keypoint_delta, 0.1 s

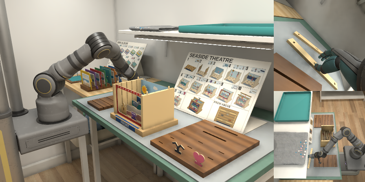R 26 411 1316, 14 99 7, 87 -16 46, 28, tips 16 41 102, 18 81 105, 3 81 105. Base. Camera 445, -1 29 96, 100 2 0

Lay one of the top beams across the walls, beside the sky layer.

R501499500496502498503500503t499494501i500498500m500498501
